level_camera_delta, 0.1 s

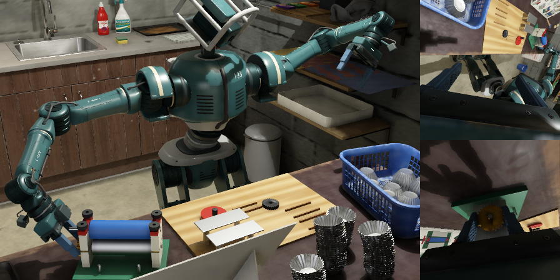R -344 792 1071, 59 81 -1, 1 0 100, 49. L 478 505 1624, -51 79 -35, -72 -61 -32, 110. Base. Camera 851, 0 42 91, 100 0 0

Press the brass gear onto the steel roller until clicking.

R498499501500500499490 L501500501 B500500500
